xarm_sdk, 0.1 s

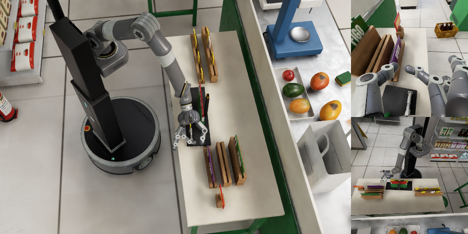R 102 -679 142, -35 -71 -61, -85 51 -10, 16, tips 0 -41 176, 30 103 172, 0 -2 169, -30 103 172. Base. Camera -464 -1206 1798, 31 37 -87, 75 -66 -1
arm.set_servo_cartesian([101.5, -679.5, 141.7, -170.7, -51.6, -128.2])
arm.set_gripper_position(87)
arm.move_thumb(0.0, -40.6, 176.0)
arm.move_index(30.3, 103.0, 172.0)
arm.move_middle(0.0, -1.7, 169.1)
arm.move_ring(-30.3, 103.0, 172.0)
base.move(0.0, 0.0, 0.0)

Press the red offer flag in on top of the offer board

arm.set_servo_cartesian([83.3, -727.6, 142.7, -169.8, -53.1, -127.4])
arm.set_gripper_position(86)
arm.move_thumb(0.0, -40.8, 175.9)
arm.move_index(30.3, 103.2, 172.0)
arm.move_middle(0.0, -1.9, 169.2)
arm.move_ring(-30.3, 103.2, 172.0)
